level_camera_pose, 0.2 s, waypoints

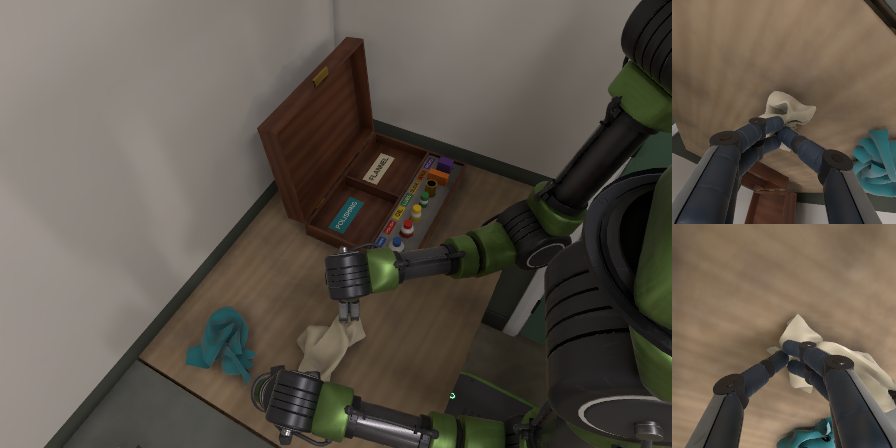R -3 905 469, 0 100 -7, -3 -7 -100, 0, tips 0 -4 145, 12 7 147, -12 10 145. L -97 904 312, 24 87 43, -97 25 4, 0, tips 0 2 144, 12 -9 146, -12 -10 145. Base. Camera 983, -3 79 61, 100 3 0
R499726367500600493497493400000t500500500i500500500m500500500 L476726328524587543403525504000t500500500i500500500m500500500 B500500500

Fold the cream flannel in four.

Rt500505498i500491496 Lt500496498i500506498m500502500
